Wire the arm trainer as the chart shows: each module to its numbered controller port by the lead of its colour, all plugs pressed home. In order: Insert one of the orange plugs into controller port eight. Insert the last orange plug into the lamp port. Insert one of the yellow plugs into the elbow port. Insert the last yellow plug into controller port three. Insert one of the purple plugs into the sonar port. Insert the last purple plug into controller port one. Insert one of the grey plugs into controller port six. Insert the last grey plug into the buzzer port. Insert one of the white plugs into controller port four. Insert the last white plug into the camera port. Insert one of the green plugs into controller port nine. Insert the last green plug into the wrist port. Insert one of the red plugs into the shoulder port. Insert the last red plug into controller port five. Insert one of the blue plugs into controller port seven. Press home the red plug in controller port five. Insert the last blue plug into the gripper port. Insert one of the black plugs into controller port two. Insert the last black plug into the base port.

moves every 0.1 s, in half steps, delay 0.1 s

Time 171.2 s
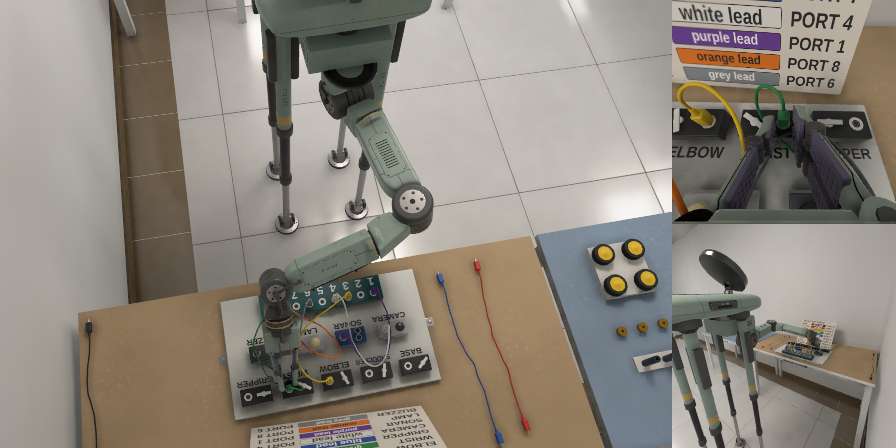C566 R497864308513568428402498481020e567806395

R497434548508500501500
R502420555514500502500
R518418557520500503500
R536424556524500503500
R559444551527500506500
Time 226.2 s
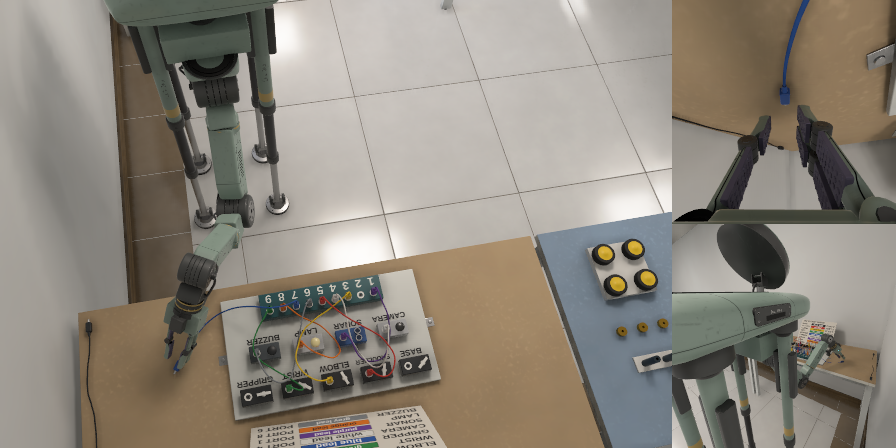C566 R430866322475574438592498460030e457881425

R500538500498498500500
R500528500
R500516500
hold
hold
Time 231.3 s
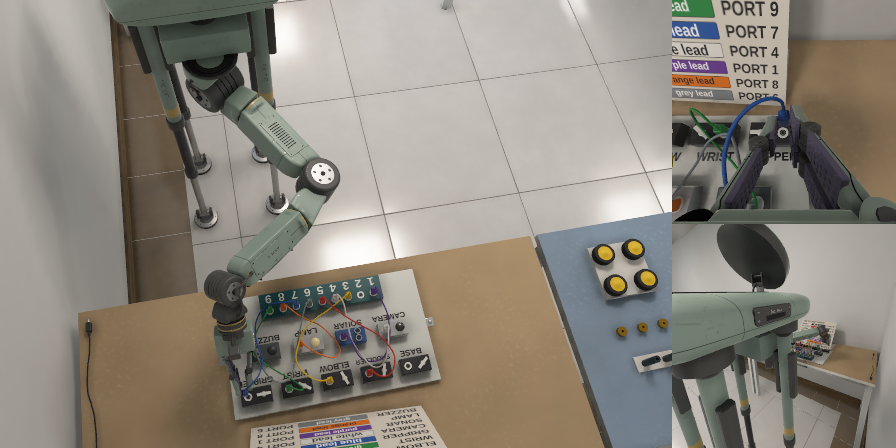C566 R472851303514568428402501481013e513826421

R502548498
R502532500
R500520500
R500520500
R500520500502500500500
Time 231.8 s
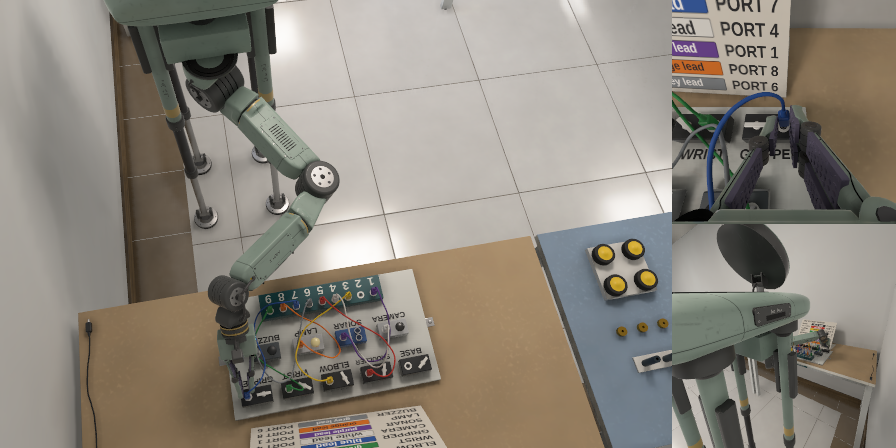C566 R472861303514568428402500481013e513831422

R498520500
R498524500504500501500
R498526500
R500526500506500503500
hold
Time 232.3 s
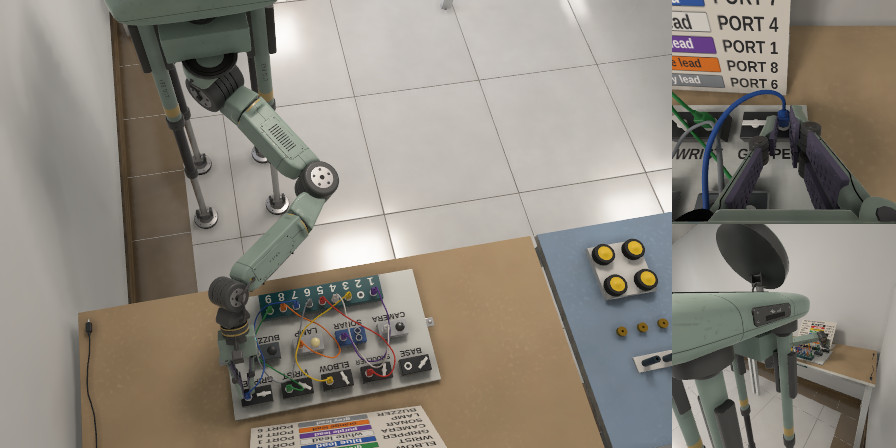C566 R472863303514568428402500481013e513833423

hold
R500508498502500500500
R498502500500500500510
R498500500500500500507
hold
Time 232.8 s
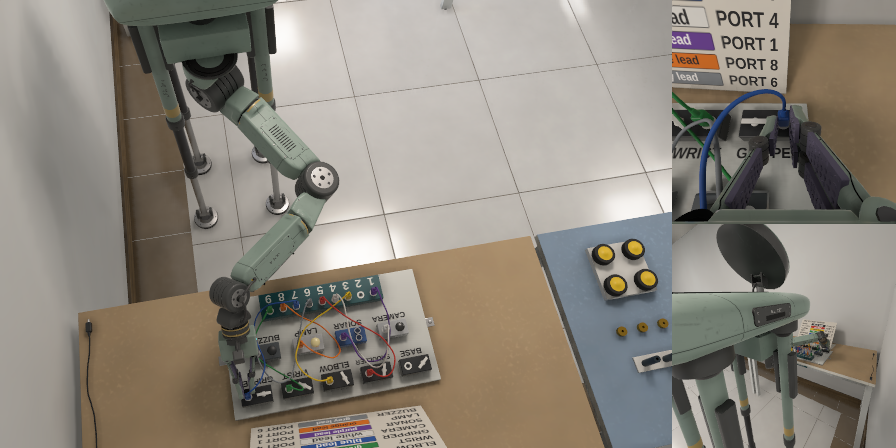C566 R472864303513568428402499481014e513833423

R500496500
R500494502
R498480516502500500500
R495460534504500501500
R494438544506500501500
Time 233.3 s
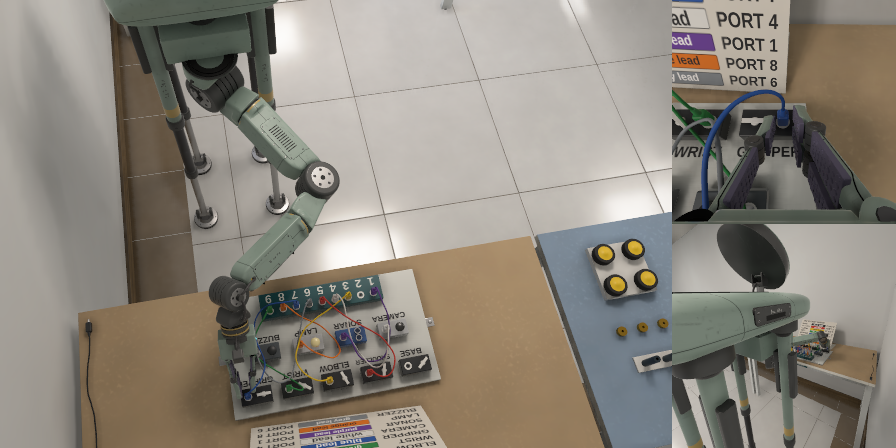C566 R472862304513568428402499481020e513832423

R491426547506500501500
R491418547506500501500
R491418547
R490424555
R487440563
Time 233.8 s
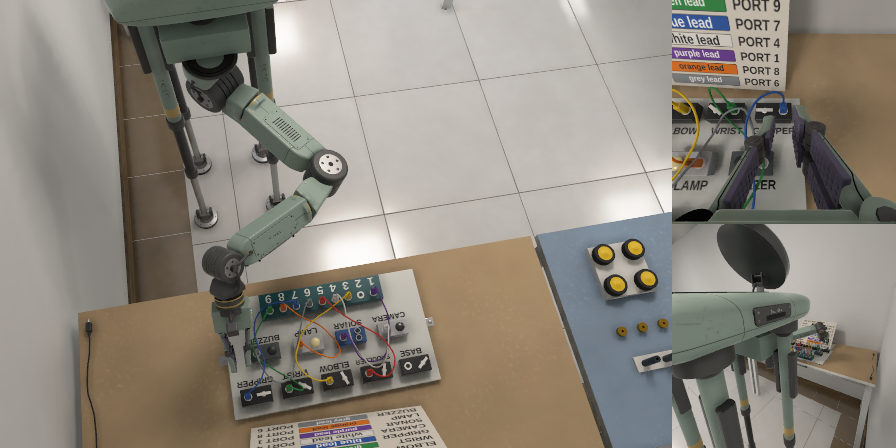C566 R470843317512571431402499482020e518823426

R485456575
R484470581
R485482577
R487488563
R493494537
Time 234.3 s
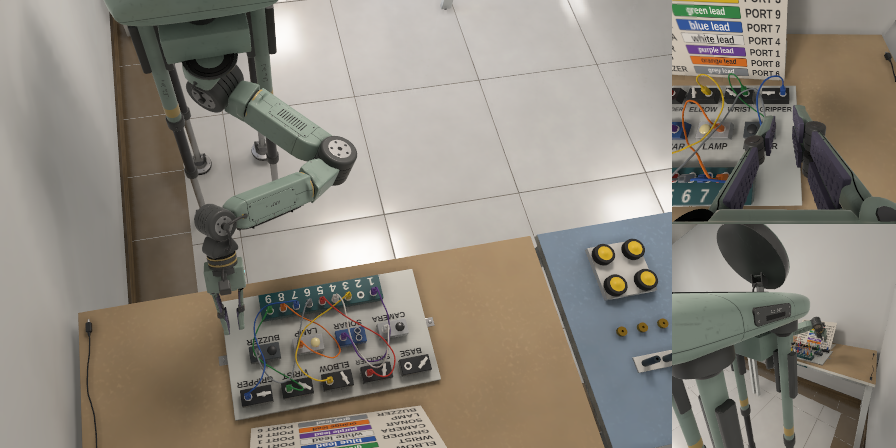C566 R466832336512571431402499482020e524819433

R498498514
hold
R500500500502500500500
R500500500
hold
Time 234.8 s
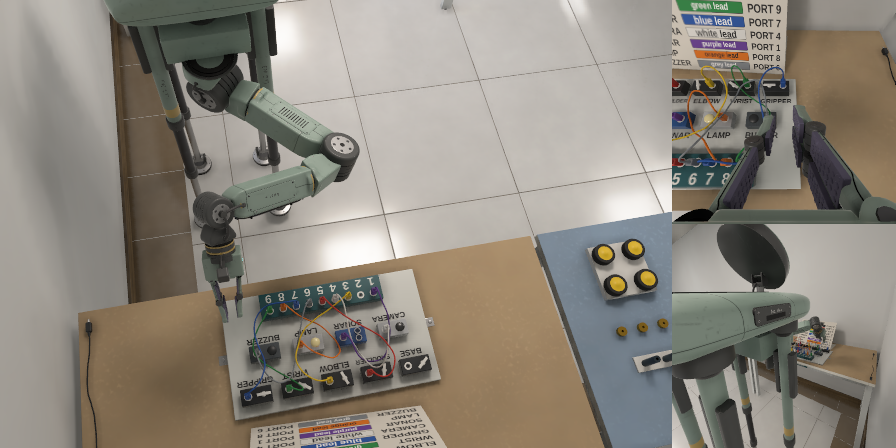C566 R465831341512572431402499481020e525818435

B501500500
B509501500
B524503500
B540505500
B550507500
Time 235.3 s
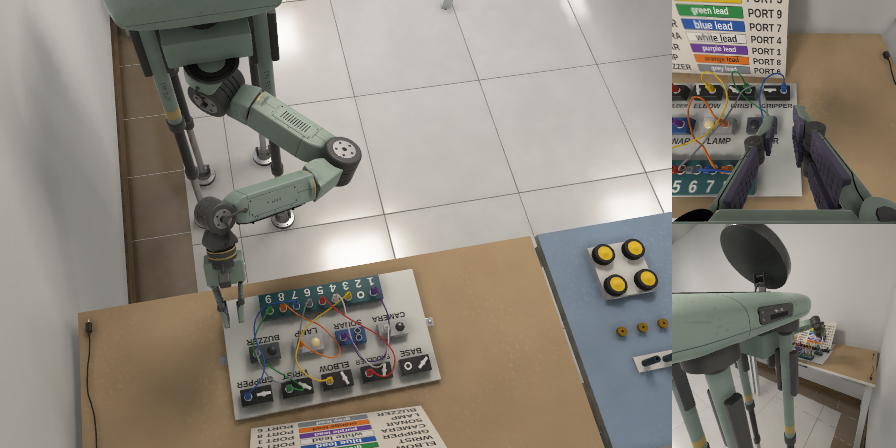C566 R467830335513572431402499481020e526818431

B553507499
B549506499
B539505500
B526503500
hold
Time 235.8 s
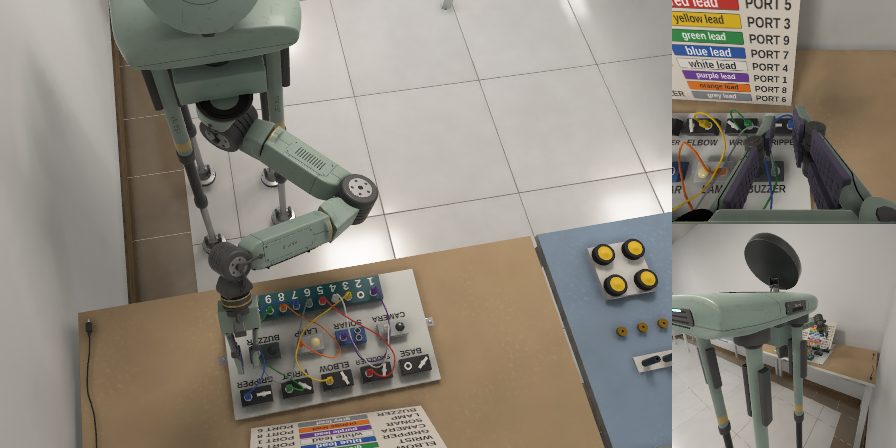C566 R476831311512572432402499482020e535818406

hold
hold
hold
hold
hold
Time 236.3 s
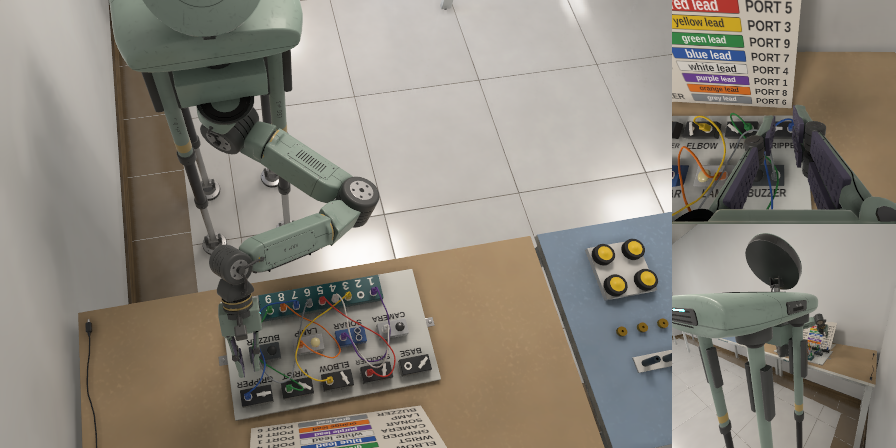C566 R476831310512572432402499482020e536818404

R475508509510498503510
R447518515521498507500
R423524519531498508500
R410526524535496509500e449464432
R399530528539496510500e443450431
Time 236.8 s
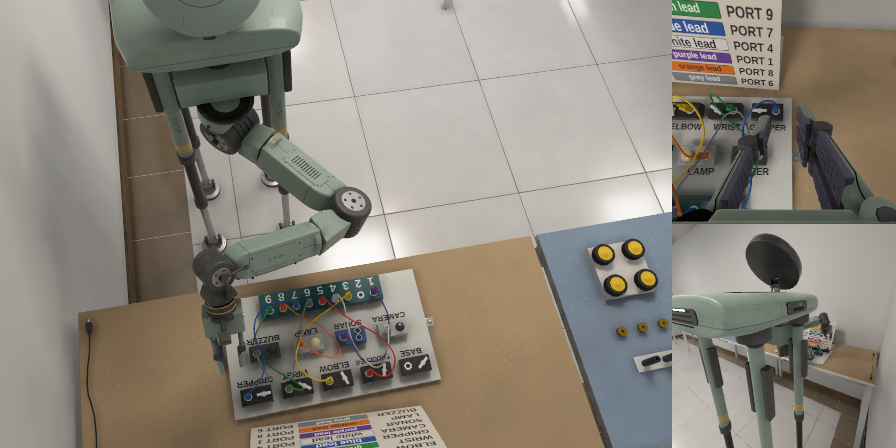C566 R464835314509583445402498480030e531816396

R397532530543496512500
R395534530543496512500e430456438
R391534529545494512500e427444443
R393530529543494512500e425470447
R393528529542496514500e420502448
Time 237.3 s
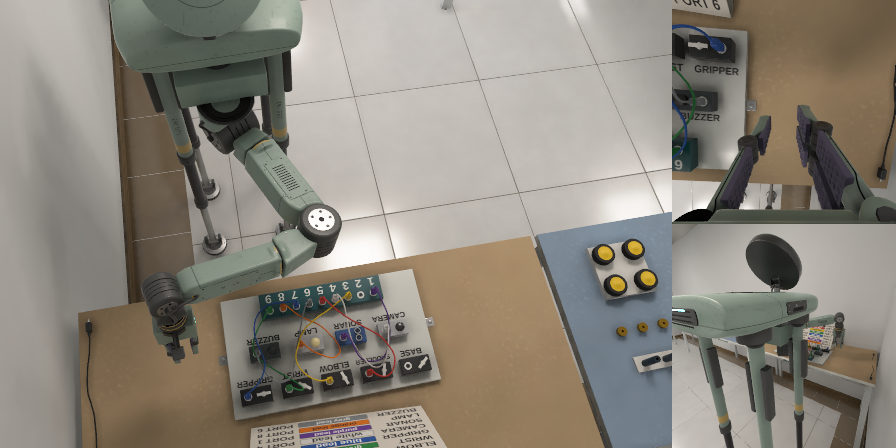C566 R436843321502598481403497474030e513804379

R393534531542496514500e422502455
R395532530542496514500e417506458
R393530529540496514500e411524459
R393532529543494512500e408544465
R395530530541494512500e407544471
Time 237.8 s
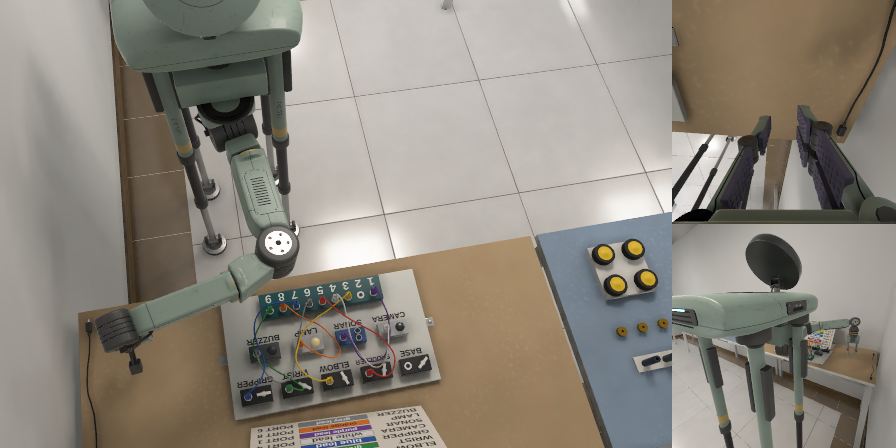C566 R407852330490598520405497469030e490806367

R393530529540496514500
R397528528540496514500
R408526525537496511500
R422522521529496510500
R441516516521496507500
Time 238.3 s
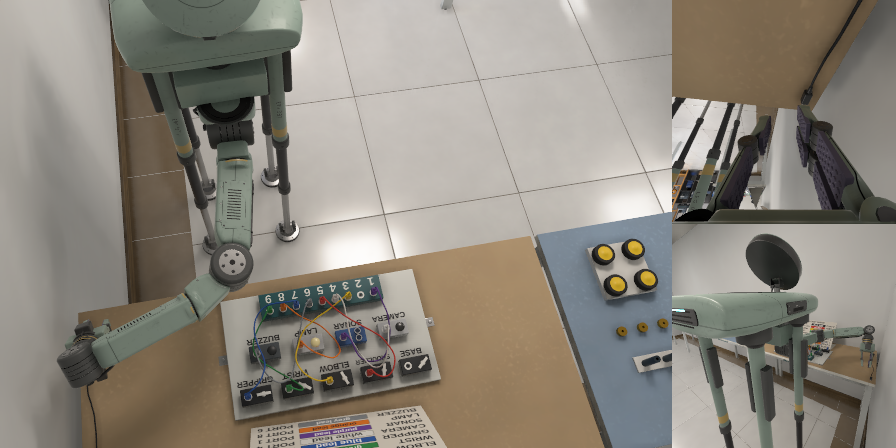C566 R380859337480582553407500465030e465817361

R466510509514498504500
R483504504506498503500
R494500501
hold
hold
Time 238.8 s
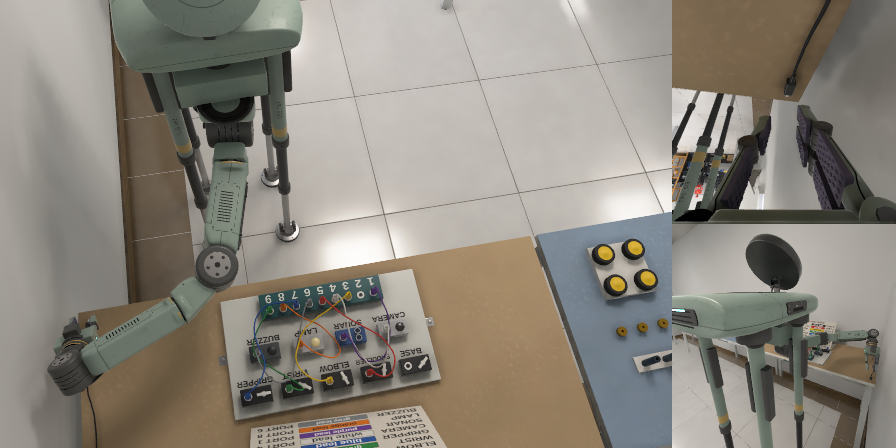C566 R373861339476577560407500463030e456820361

hold
R496520497504502503500
R493540495505502507500
R491554495505500507500
R493548495503500505500
R496538497
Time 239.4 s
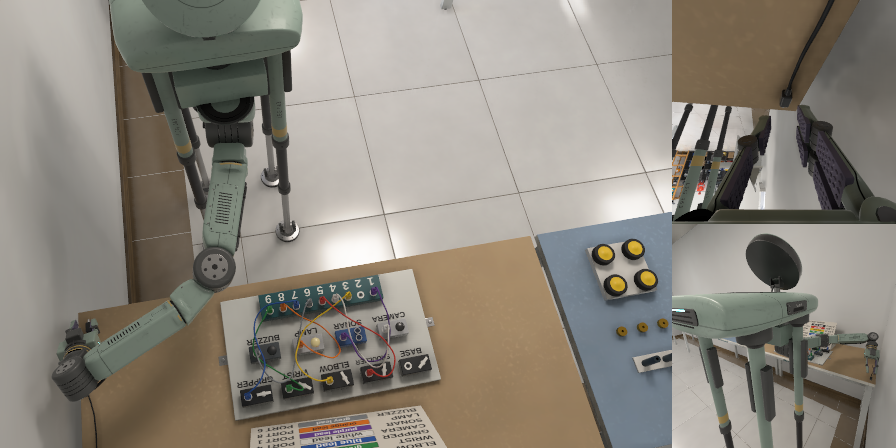C566 R372868338474574562407498463030e454824362

R498528498
R500514500
R500504500500500500500
hold
R500504500500500500470
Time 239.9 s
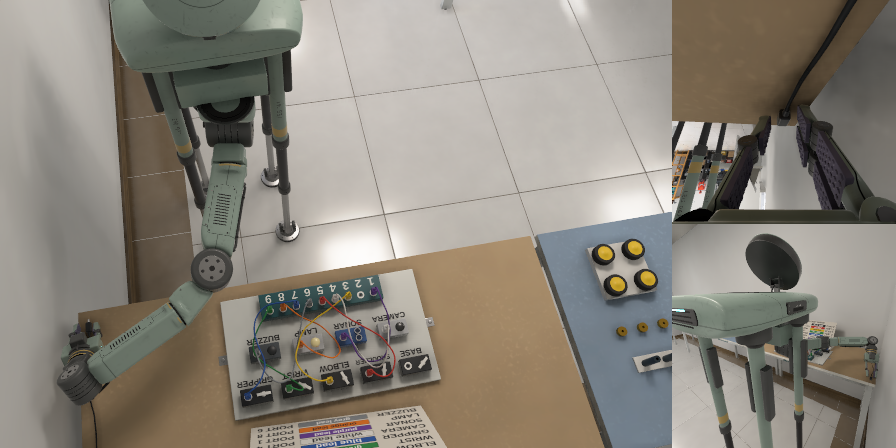C566 R372873338473573563407497464030e452827363

hold
hold
hold
hold
hold
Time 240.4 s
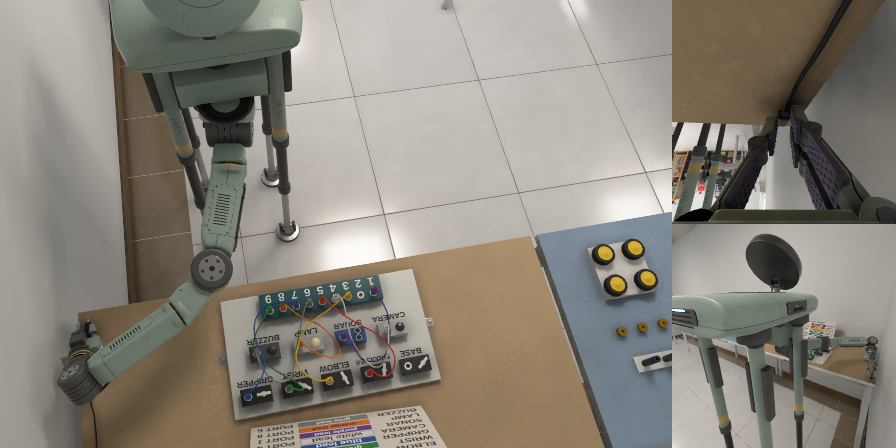C566 R371874338473573563407496464014e453827363

hold
hold
hold
hold
R506480501494496497500
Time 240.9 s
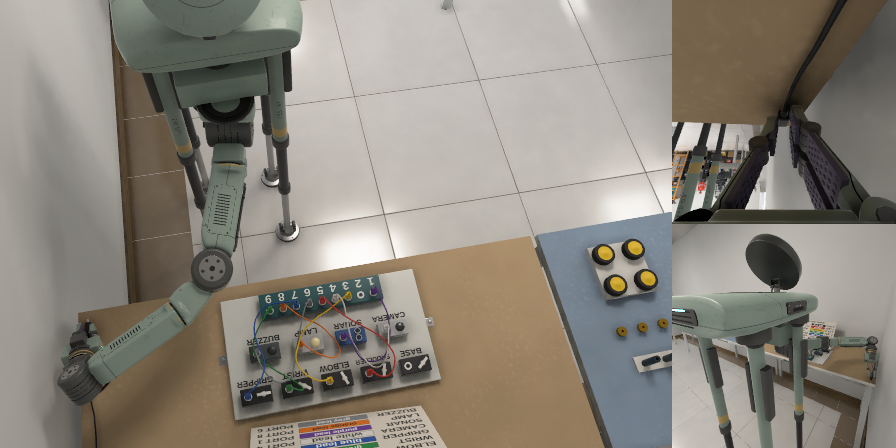C566 R371874338473573563407497464013e453827363

R512456502486492496500
R522434501477488495500
R528428502467484493500
R536426501458478494500
R540428502452476493500e597438512
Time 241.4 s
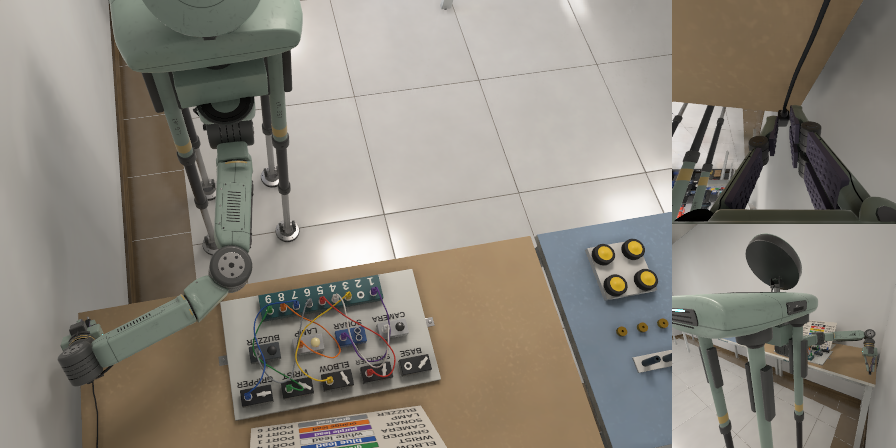C566 R376862338472584547410494456013e466819362

R542428502451474491500e583434516
R542428504451474491500
R544430504451474491500
R544430502451474489500
R544426502449474489500
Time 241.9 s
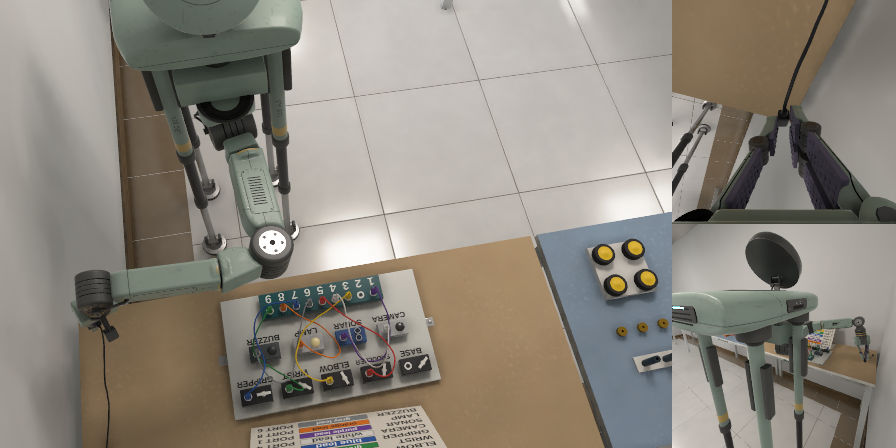C566 R387843338473596496422476443013e489800366

R544424502447474490500
R544426500449474491500
R543428498451474489500e508442527
R541430496451474489500e497462518
R542430492451474491500e491476509
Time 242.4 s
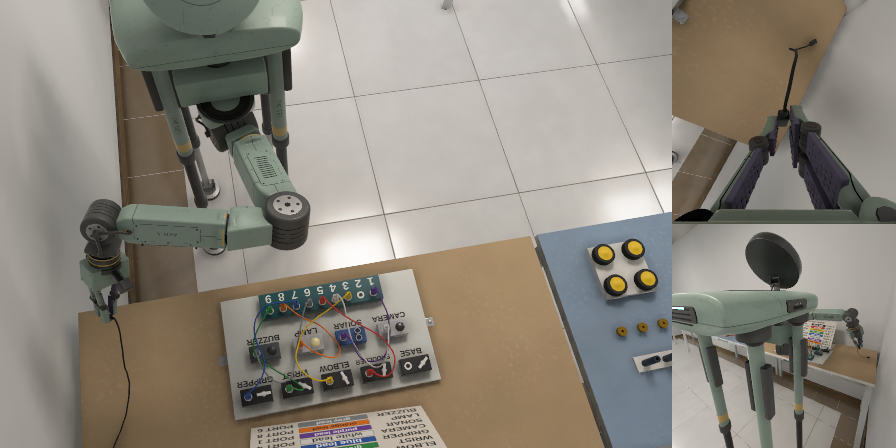C566 R399823339488584448433454442013e496779375

R538430487453476491500e488478502
R534438487457478490500e483470506
R528448488465480491500
R522456487471484494500
R507470477484490498500e488498496
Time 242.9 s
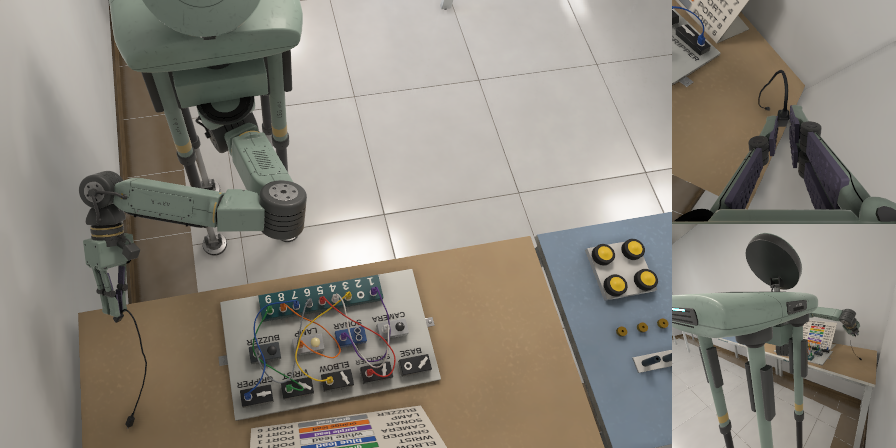C566 R408806336508557418440437451013e494771377

R495478465494496499500e486524482
R486482454e486522482
R485478449
R490484468
R496494487
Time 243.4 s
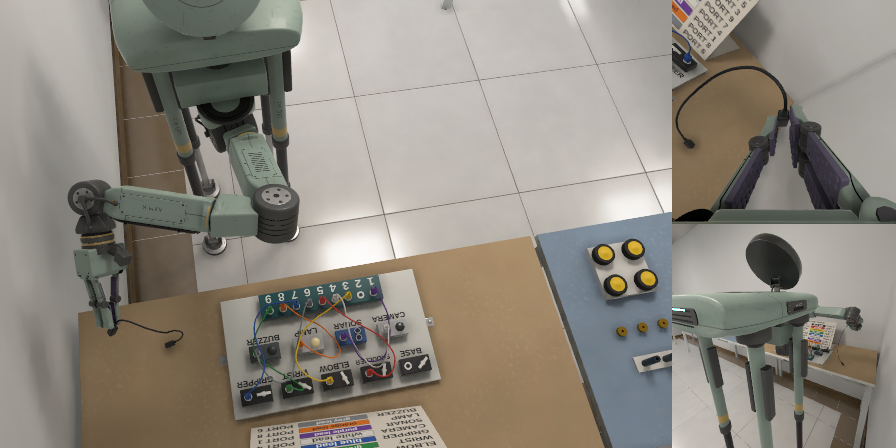C566 R407799326512551415442434452013e490773375

hold
hold
hold
hold
R500500502
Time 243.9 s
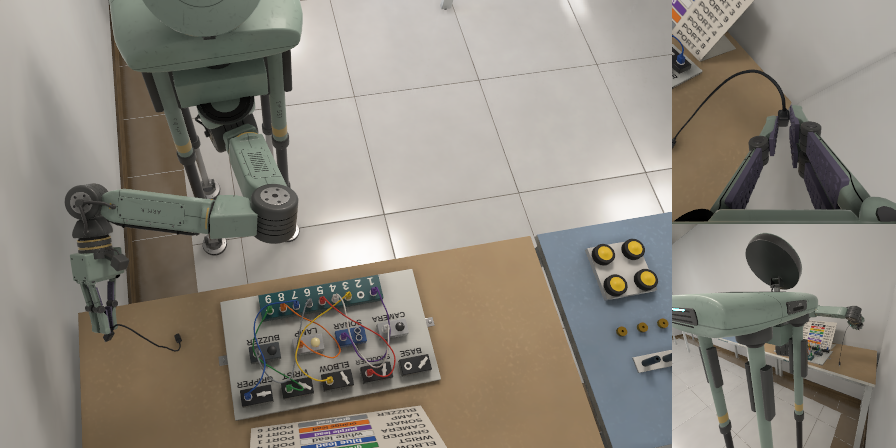C566 R407798325512550414442434453013e490773375

hold
hold
hold
R493484479
R486466458
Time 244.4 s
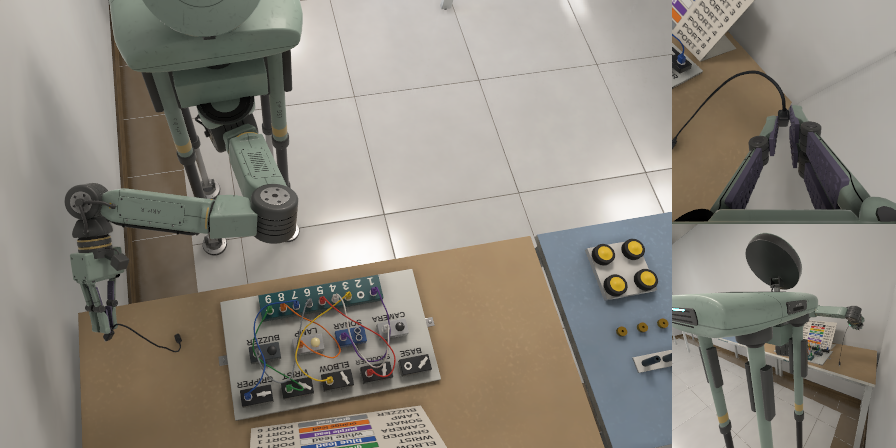C566 R407798324512550414441434453013e490773375

R488450458
R498438473498500500500
R519426493
R541424510
R570424522
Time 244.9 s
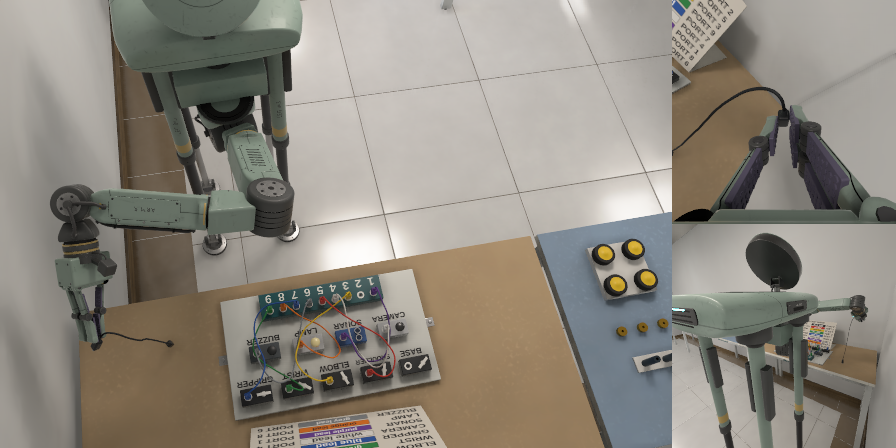C566 R407782318512550414441434453013e488768377

R589430531
R606432535
R612434538
R617436541
R619440541
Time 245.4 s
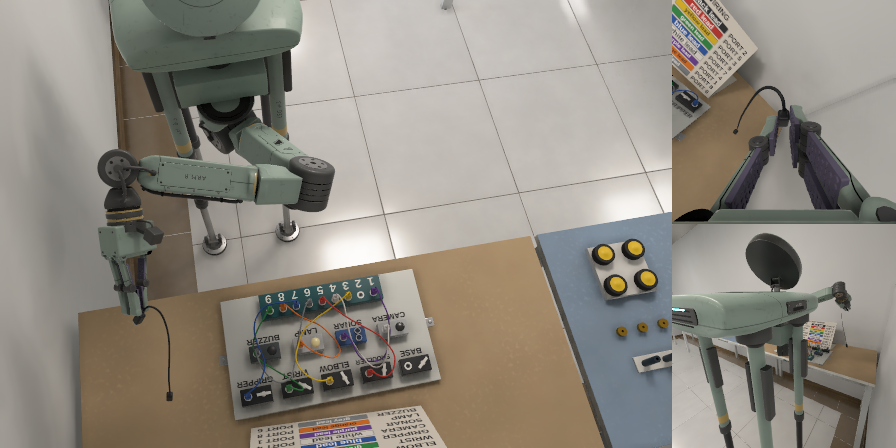C566 R433763326511550414441434454013e507766389

R620448539e573528555
R624458538
R628470536e575528581
R632478537e577528596
R632484539e570528607
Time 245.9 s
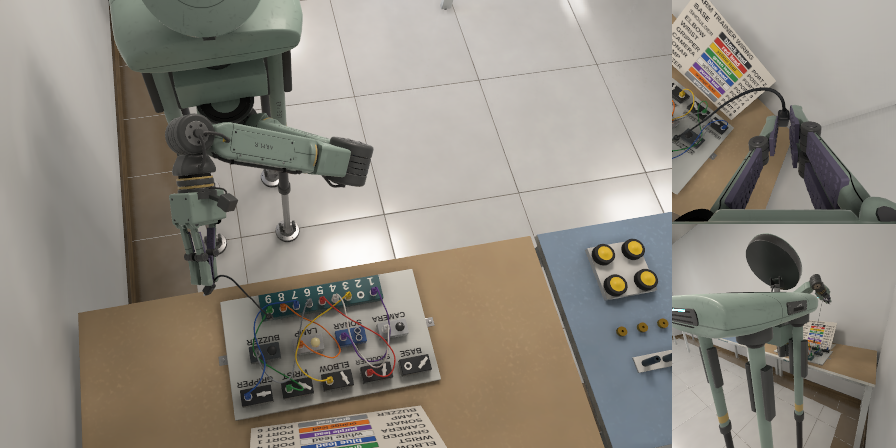C566 R466752337512550414441434453013e528773406

R632488537e560536603
R636488537e550548590
R632490535e541544593
R635496531e534542590
R633500529
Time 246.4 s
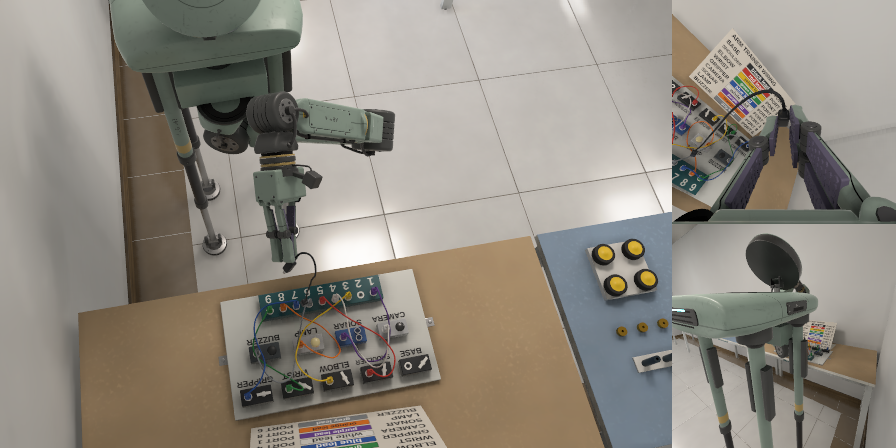C566 R501749347512550414441434453013e543784433

R638508522
R637512517
R637514515
R633514515e507542521
R637518515
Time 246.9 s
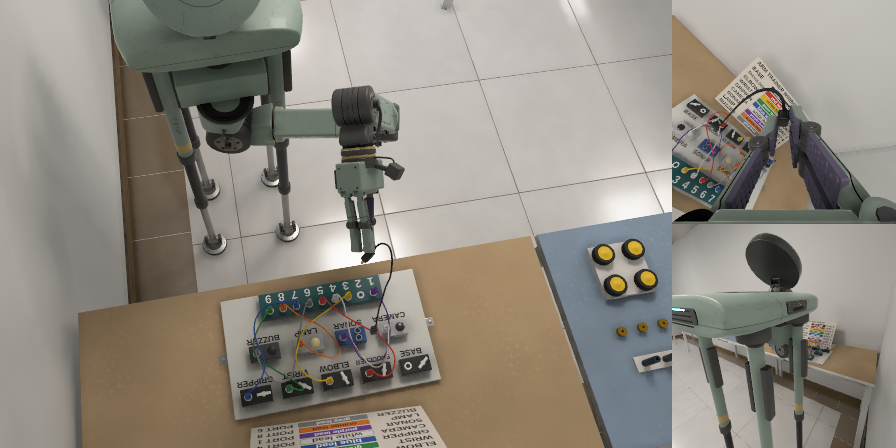C566 R537751352511550414441434453013e548797447

R637520515
R634522513
R632528509
R627538504
R621544503
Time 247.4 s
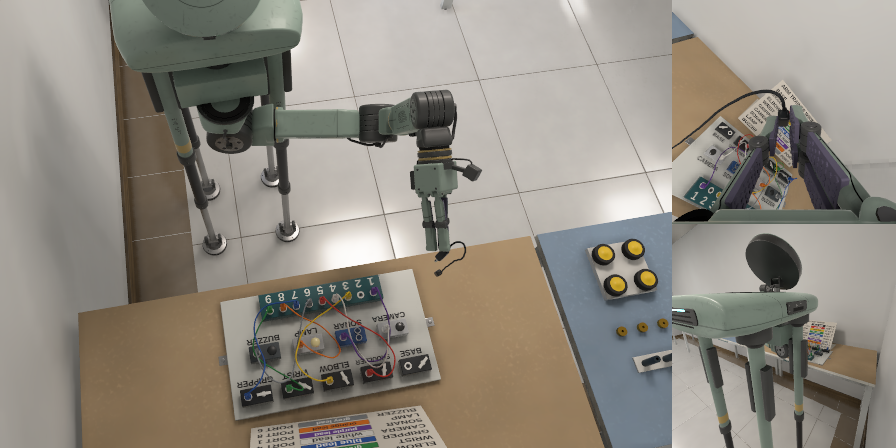C566 R573758355511550414441434454013e549804450

R617548500
R619554499e501510480
R620556497
R612554496
R607558497
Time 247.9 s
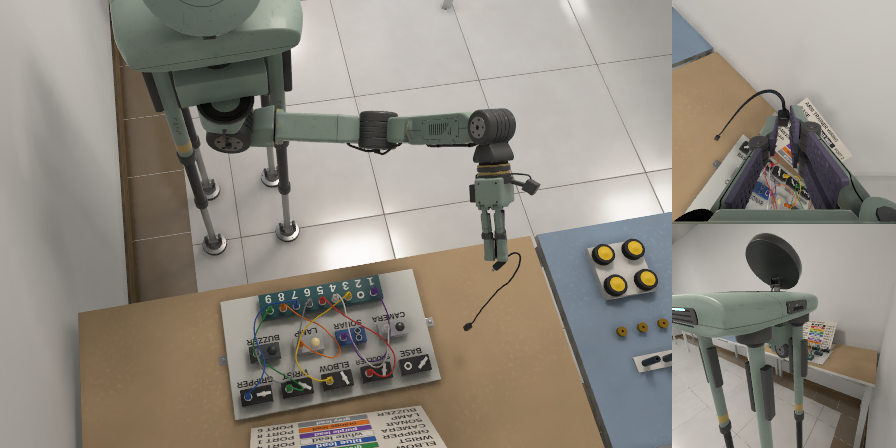C566 R605771356511550414441434454013e549807447

R593562497
R567570497
R533576499501500496500
R492582503503504492500
R454584512506508489500
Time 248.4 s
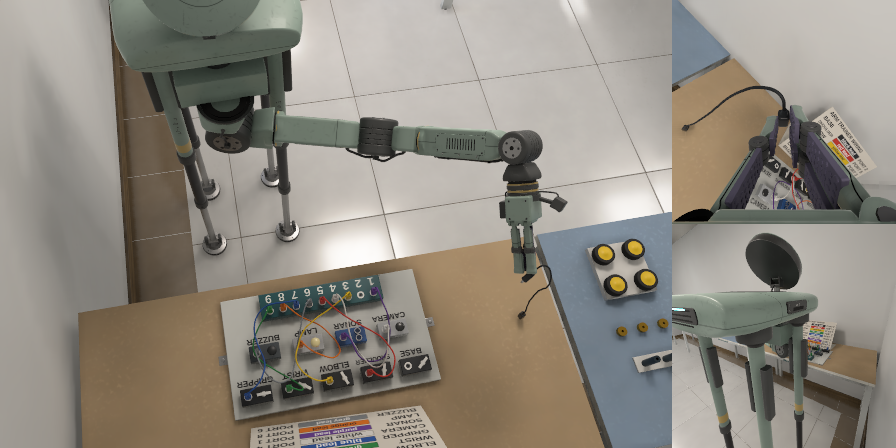C566 R622790356512550414440435454013e549807443

R426574520508512485500
R408568525511516481500e485600550
R397564530511518479500
R393564531513518480500
R391562531513520480500
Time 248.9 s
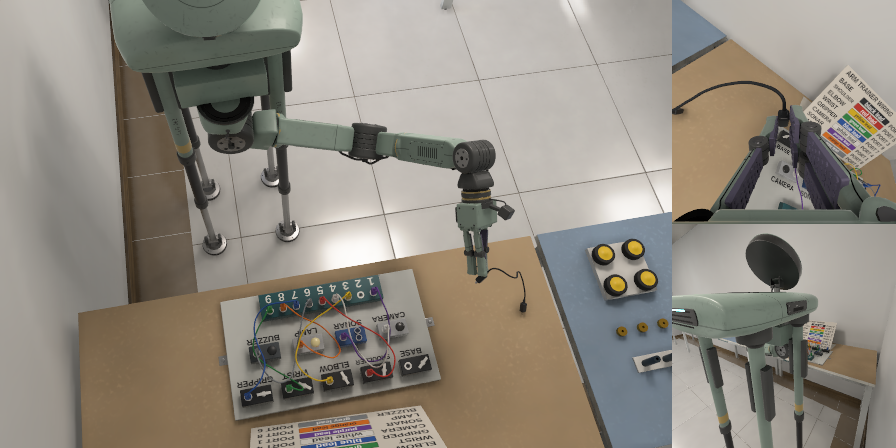C566 R601809362512555417425450456013e546835457

R393560531513520480500
R395560532513520480500
R395560532513520480500
R395562530513520480500
R393564527513518478500
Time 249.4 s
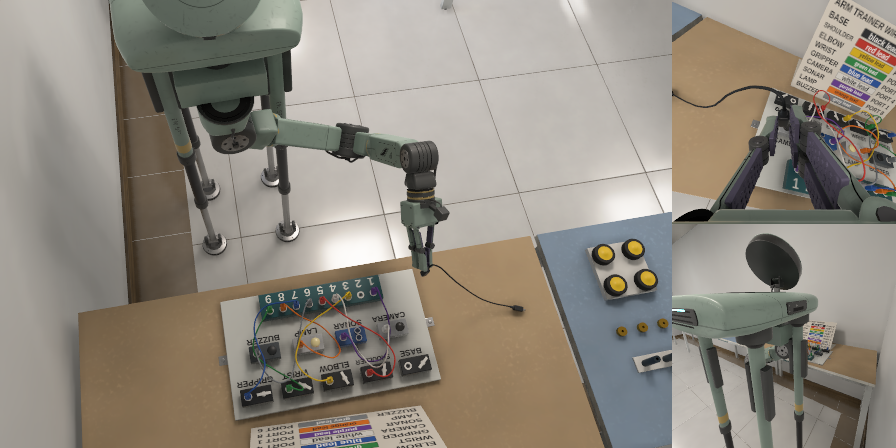C566 R573825370511561421411471465013e536854469

R394566519515518478500
R400566510515518480500
R412568494513518482500
R428568482510514485500
R451560473507510491500e464540481
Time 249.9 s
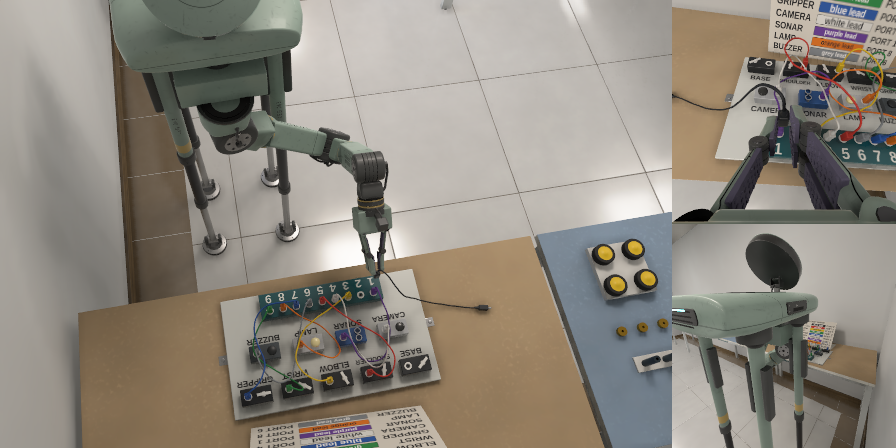C566 R548843373512567426403493477013e524870474

R471546474505506493500
R486528482
R495512491
hold
hold
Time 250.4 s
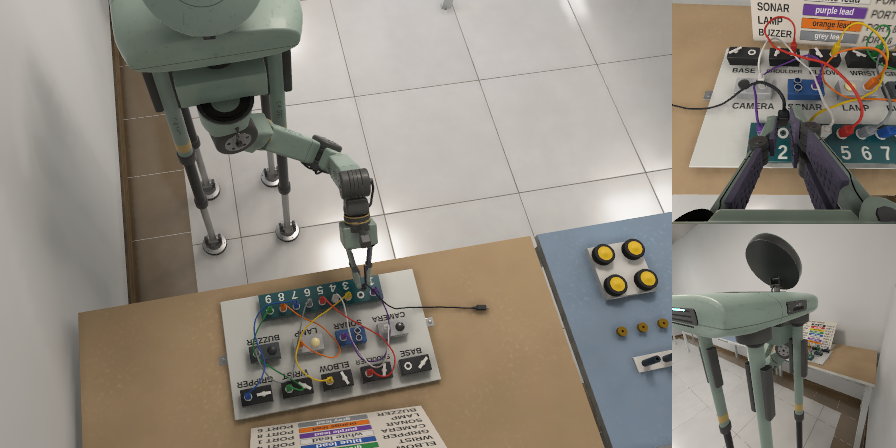C566 R542851368513568428402498481013e517877470

hold
R500524500500502502500
R500548502499500504500
R500546500497500504500
R498532500500500502500
R500524500
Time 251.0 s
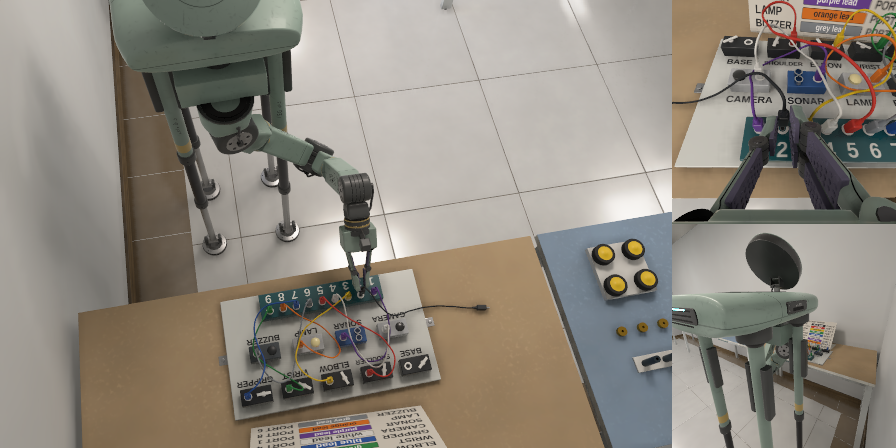C566 R542859368511568427402495481013e511882470

R500520500
R502518500502500500500
R500518500
R500522500
R500526498506500501500
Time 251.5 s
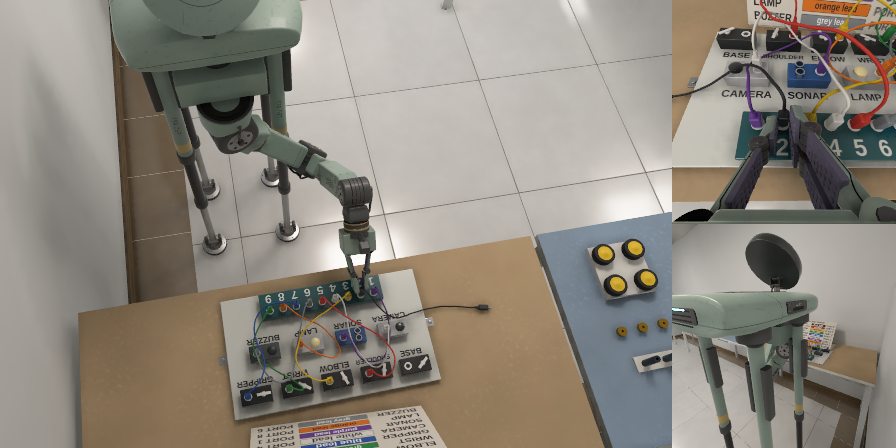C566 R542863368511567427402495481013e506885470

hold
hold
R500508500504500501500
R500500502500500500510
R500500502500500500507
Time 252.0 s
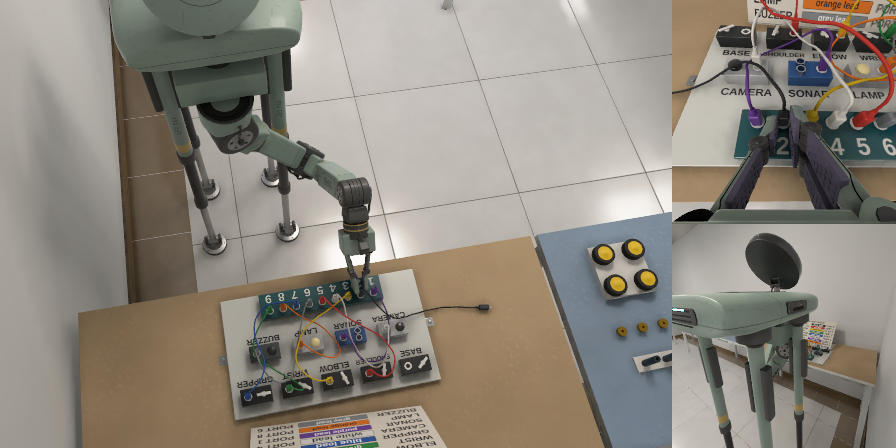C566 R542864368511567427402496481013e505886470

hold
R500498500
R500496502502500500500
R498476512510502501500
R499452524518504501500
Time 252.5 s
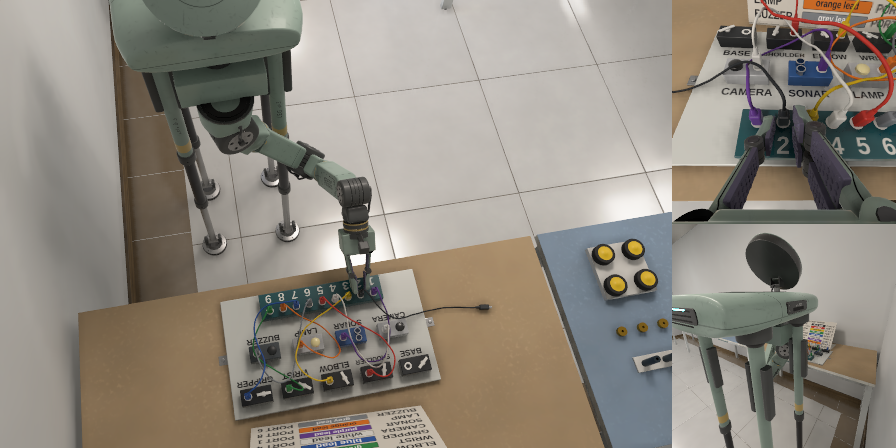C566 R542864368511568427402496481020e505886470

R504434531523510495500
R510424530528516490500
R522422519531524482500e613362512
R533428509533532478500e606334521
R547448497534538476500e582330522
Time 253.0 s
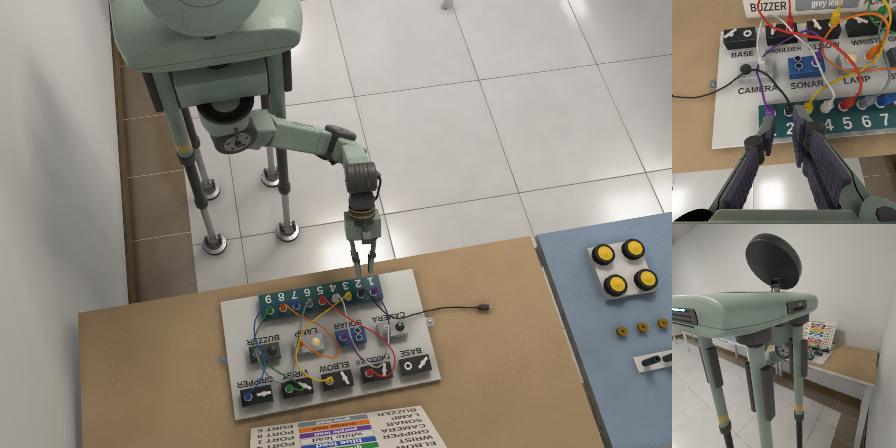C566 R544847375510581443400507493020e531861473

R562466487532540474500e556352504
R577486481532540472500e539388479
R584502476530538472510e527416465
R593508473530540472500e522424459
R593508473530540472500
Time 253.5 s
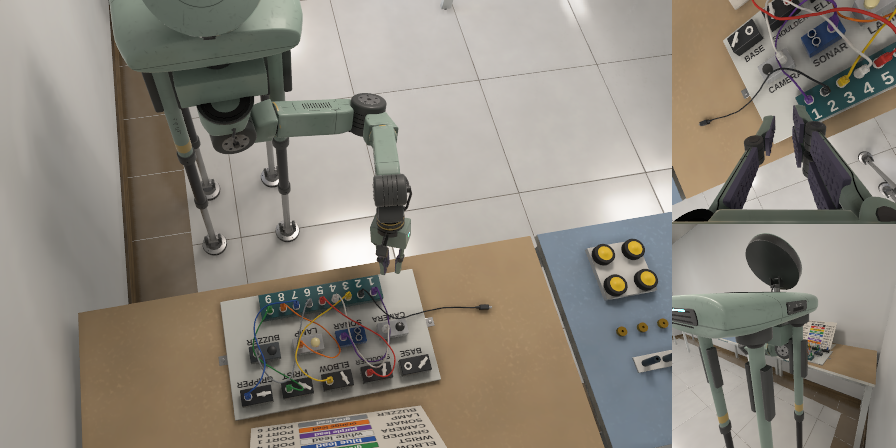C566 R561839371514593466409526533022e546825471

R595510471532540470500
R593510471532540470500
R593510471530540470500
R593510471530540470500
R595512471530540470500
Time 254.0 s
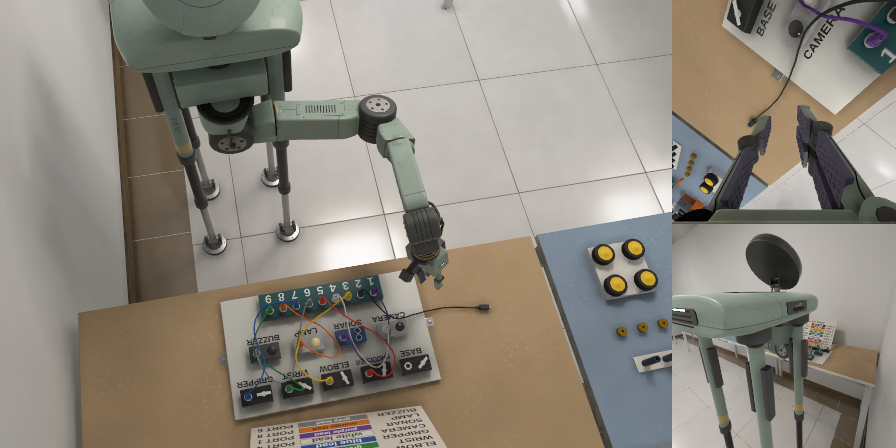C566 R586841364529595486436530571030e549809456

R593514473530540470500
R588520476532540470500
R583530481532540470500
R576542491530540470500
R567548497528536472500
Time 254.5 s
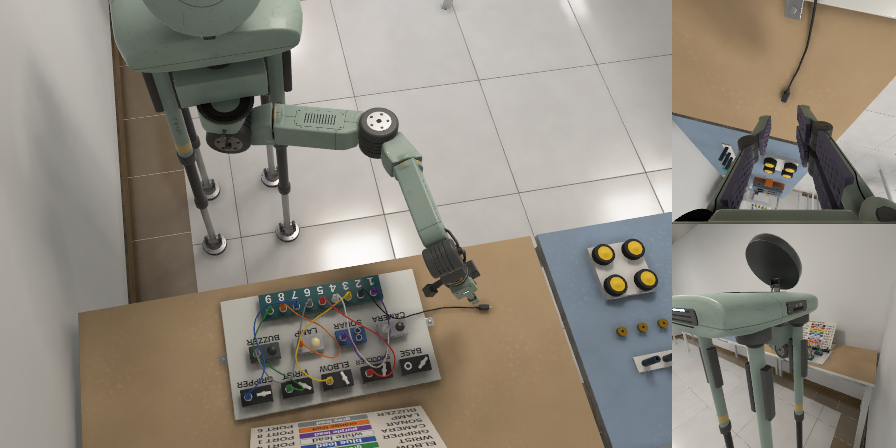C566 R609845357549587499473517595030e549803442

R550548501523530477500
R534544505516524484500e504524503
R520532505510516489500e503522508
R508516503505508495500
R502506500
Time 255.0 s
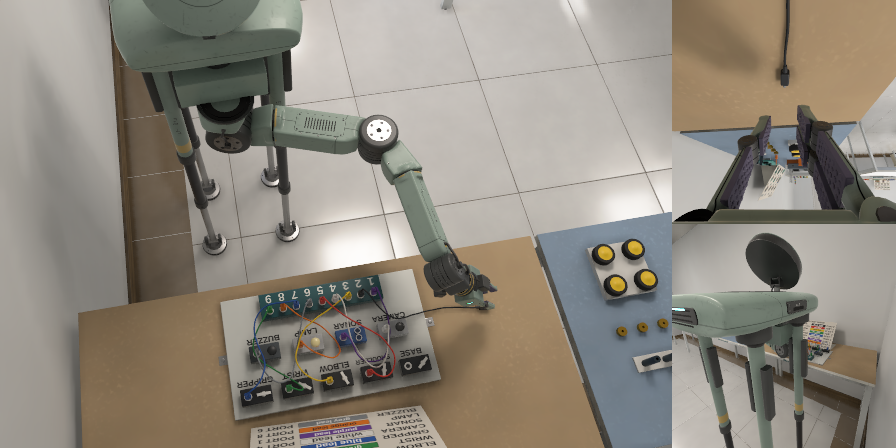C566 R622855357563577501498501600030e549806441

hold
hold
hold
R500520500500498498500
R500538500503498496500
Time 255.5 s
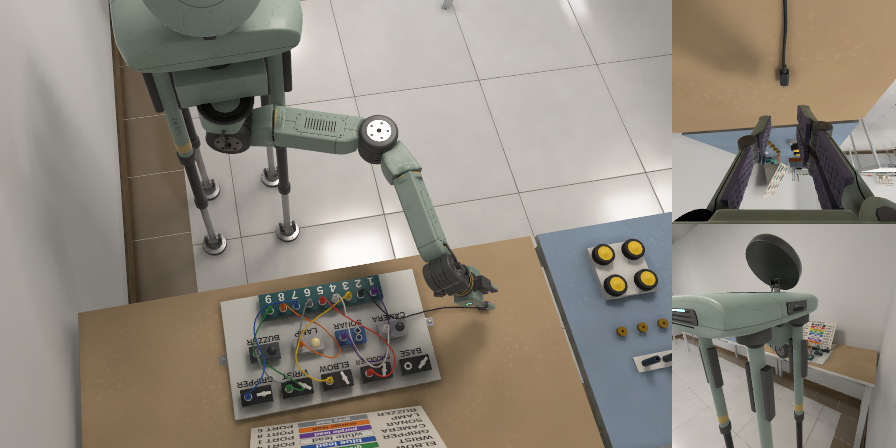C566 R622856357564577500500500600030e549807441

R500554500503498494500
R500556500503498494500
R498554500503498496500
R498546500
R498534500500500498500
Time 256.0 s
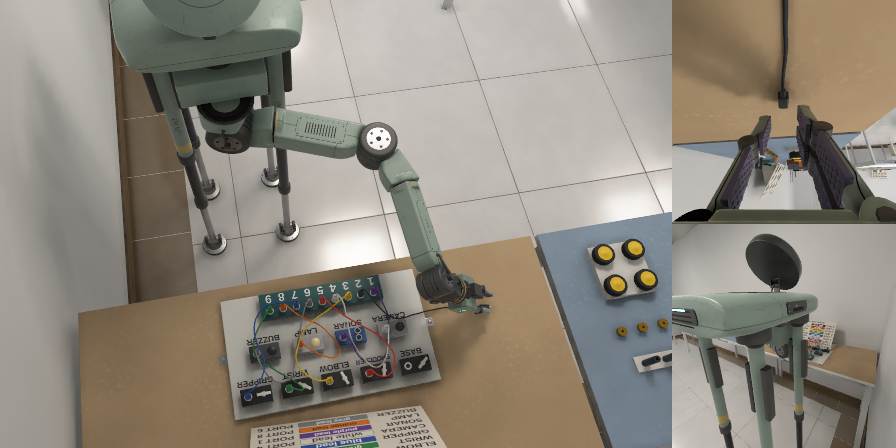C566 R622868357567574504497497600030e548813439

R500522500
R500514500
hold
hold
R500502500500500500470
hold
